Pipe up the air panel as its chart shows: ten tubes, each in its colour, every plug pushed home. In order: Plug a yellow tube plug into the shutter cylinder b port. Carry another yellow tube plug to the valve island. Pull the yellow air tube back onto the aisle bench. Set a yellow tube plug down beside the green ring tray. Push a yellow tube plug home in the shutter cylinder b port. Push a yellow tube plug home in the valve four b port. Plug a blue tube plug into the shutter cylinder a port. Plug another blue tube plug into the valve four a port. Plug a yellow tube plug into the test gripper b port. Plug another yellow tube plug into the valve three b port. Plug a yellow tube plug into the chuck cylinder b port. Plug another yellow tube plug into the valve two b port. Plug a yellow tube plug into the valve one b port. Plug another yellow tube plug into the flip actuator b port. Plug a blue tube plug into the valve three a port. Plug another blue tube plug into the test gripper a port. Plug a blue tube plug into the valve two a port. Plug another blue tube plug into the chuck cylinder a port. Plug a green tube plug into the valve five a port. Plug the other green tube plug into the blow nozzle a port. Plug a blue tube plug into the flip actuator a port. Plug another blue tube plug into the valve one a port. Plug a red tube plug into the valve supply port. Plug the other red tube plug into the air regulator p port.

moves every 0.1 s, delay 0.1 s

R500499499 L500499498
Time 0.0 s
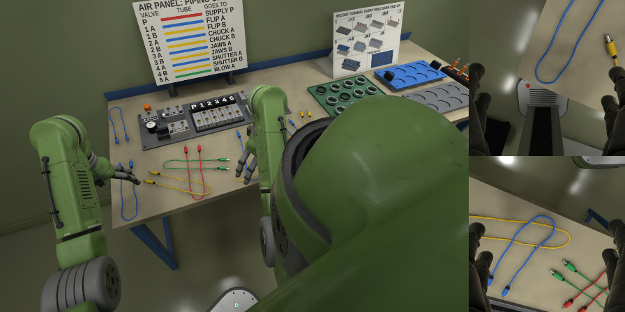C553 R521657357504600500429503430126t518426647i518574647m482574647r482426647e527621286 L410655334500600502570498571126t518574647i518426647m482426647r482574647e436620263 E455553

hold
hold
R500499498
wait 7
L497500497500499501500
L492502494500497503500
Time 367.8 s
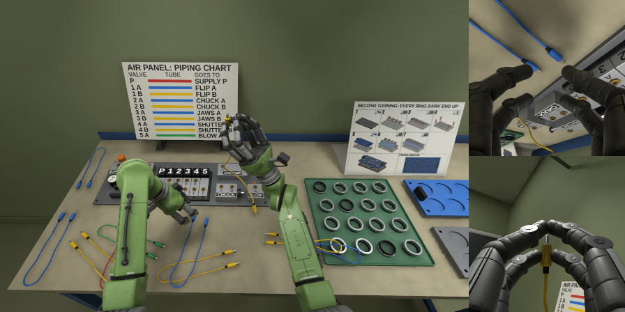C546 R501587361445422531557493582000t519496647i518507648m482511647r482487647e548639263 L459667349528593522441499581029t518523647i518477647m482477647r482523646e451631262 E500546

hold
L504500498
L509501498
L511501497
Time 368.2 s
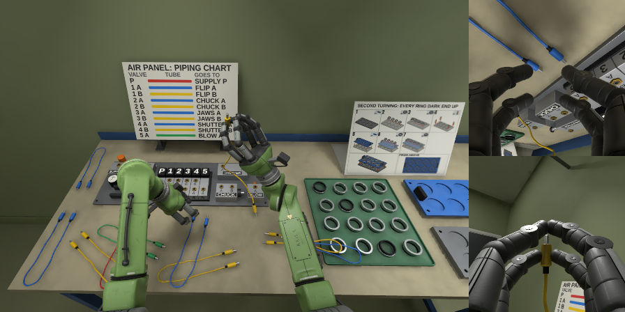C546 R501587361445422531557493582000t519496647i518507648m482511647r482487647e548639263 L460667349528593522441499581029t518523647i518477647m482477647r482523646e451631262 E500546

R501497498 L510501497
R500496498501500501500 L510501497
R500495499 L511501497
R500494500501500502500e499505504 L511501497
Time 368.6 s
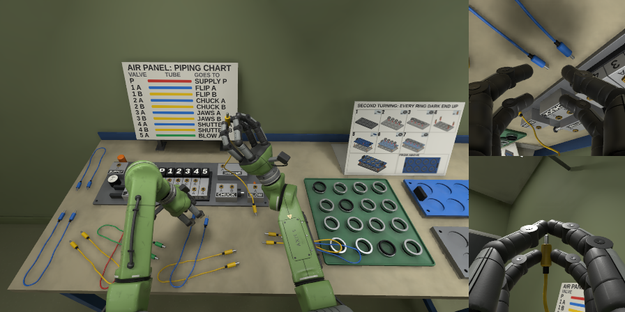C546 R501586361446421530557492582000t519496647i518507648m482511647r482487647e548639263 L465668348528593522441498581029t518523647i518477647m482477647r482523646e451631261 E500546

R501492500501500502500 L510501497
R500491500502500502500 L510501497
R500488499502500503500 L510499498
R500489500502500503500 L510501497
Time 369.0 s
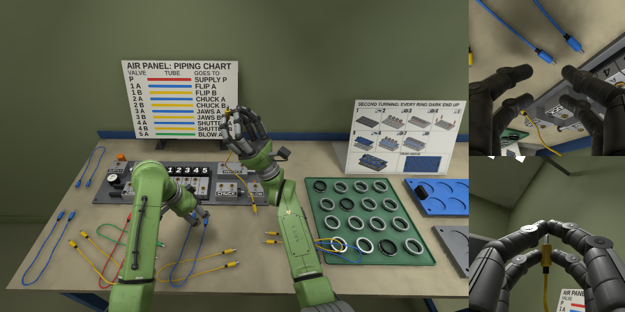C546 R502581362448419528557492582000t519496647i518507648m482511647r482487647e547639265 L469667347528593522441498581029t518523647i518477647m482477647r482523646e452631260 E500546

R500488500502500503500 L511501497
R500488500502500503500 L511502497
R500488500502500504500 L509501497
R500490500502500503500 L506500498
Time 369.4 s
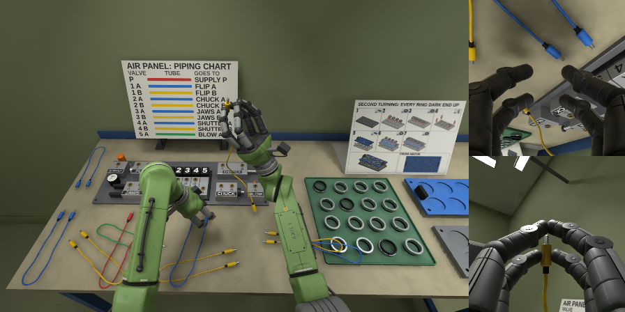C546 R502577362452416526557493582000t519496647i518507648m482511647r482487647e546643268 L473668346528593522441498581029t518523647i518477647m482477647r482523646e453631259 E500546

R500489499502500503500
R500490499
R500488498501500501500 L500500498
R500491498501500501500
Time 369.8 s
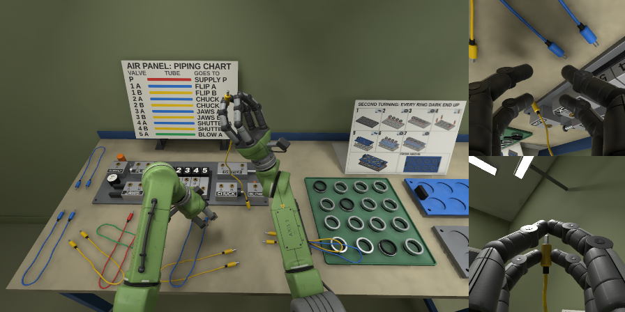C546 R502572362455414525557493582000t519496647i518507648m482511647r482487647e545647271 L474668346528593522441499581029t518523647i518477647m482477647r482523646e453632259 E500546

R501493498
R501495499
R500496499
hold
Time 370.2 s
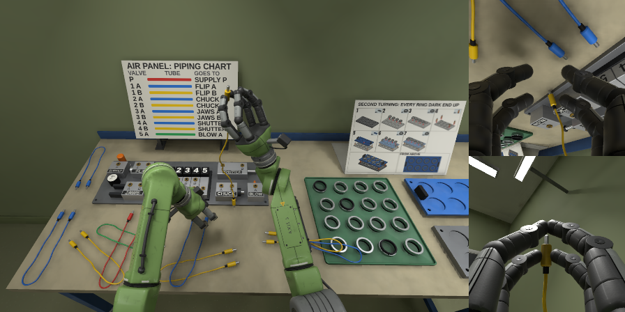C546 R502570362456414524557493582000t519496647i518507648m482511647r482487647e545646272 L474668346528593522441499581029t518523647i518477647m482477647r482523646e453632259 E500546

hold
L500499499
hold
hold
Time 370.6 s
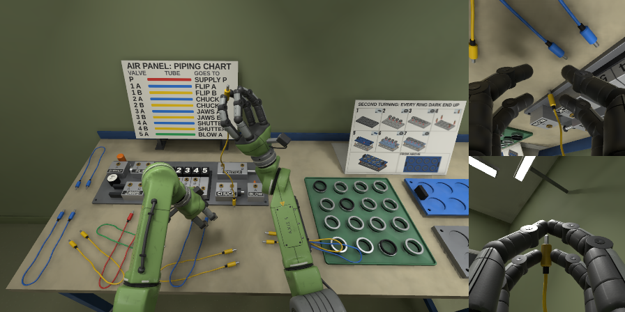C546 R502569362456414524557493582000t519496647i518507648m482511647r482487647e545646272 L474668346528593522441499581029t518523647i518477647m482477647r482523646e453632259 E500546

R501499499
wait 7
R500499498
R500499497500499500500
R500498496
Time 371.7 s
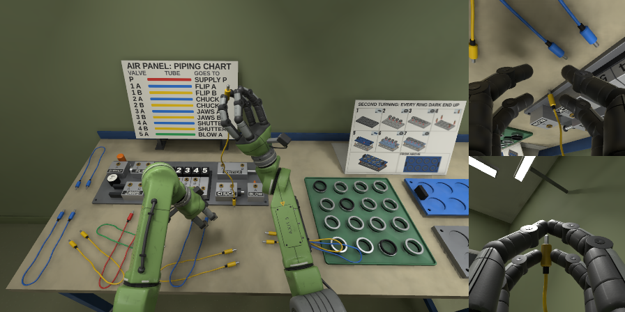C546 R502569362456414524557493582000t519496647i518507648m482511647r482487647e545646272 L474668346528593522441499581029t518523647i518477647m482477647r482523646e453632259 E500546

R500498496500498500500
R499498495500498500500
R499497494500497500500
R498497493501496500500
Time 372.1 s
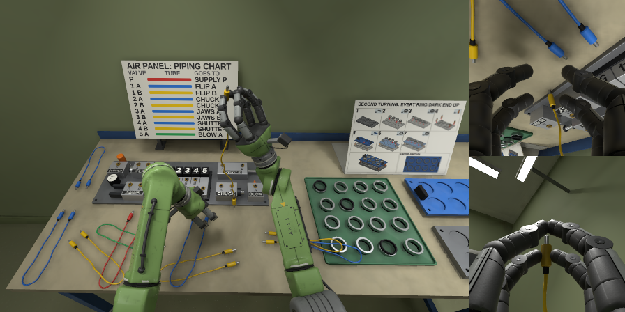C546 R502569361455414523555493583000t519496647i518507648m482511647r482487647e545646271 L474668346528593522441499581029t518523647i518477647m482477647r482523646e453632259 E500546

R498497492501496500500
R498497491500496500500
R497497491500496500500
R497498491500495500500
